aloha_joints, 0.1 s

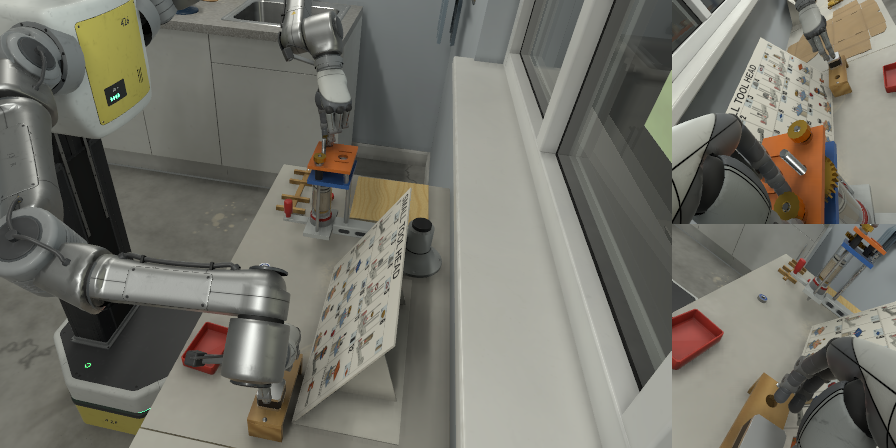R joints 41 59 -25 64 101 -94 -86, 618 -498 122, -1 0 -100, -1 100 0, 58, tips 13 14 134, 26 87 136, 7 88 136, -11 43 71. L joints 104 57 -107 121 76 -28 35, 595 42 289, -1 1 -100, -50 86 1, 11, tips 16 -32 134, 16 -69 135, 7 -49 68, -11 -47 60. Torso joints 728. Base. Camera 779 -954 816, -12 78 -61, 98 19 5
[1.811, 0.988, -1.862, 2.108, 1.321, -0.489, 0.619, 0.11, 0.016, -0.032, 0.134, 0.016, -0.069, 0.135, 0.007, -0.049, 0.068, -0.011, -0.047, 0.060, 0.708, 1.021, -0.442, 1.118, 1.766, -1.635, -1.509, 0.55, 0.013, 0.014, 0.134, 0.026, 0.087, 0.136, 0.007, 0.088, 0.136, -0.011, 0.043, 0.071, 0.728, 0.000, 0.000, 0.000]

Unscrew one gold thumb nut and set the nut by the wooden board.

[1.719, 0.985, -1.779, 2.194, 0.934, -0.776, 1.245, 0.00, 0.016, -0.045, 0.131, 0.019, -0.054, 0.131, 0.007, -0.049, 0.068, -0.011, -0.047, 0.060, 0.706, 1.024, -0.440, 1.123, 1.767, -1.634, -1.507, 0.56, 0.013, 0.014, 0.134, 0.026, 0.087, 0.136, 0.007, 0.087, 0.136, -0.011, 0.044, 0.070, 0.728, 0.000, 0.000, 0.000]
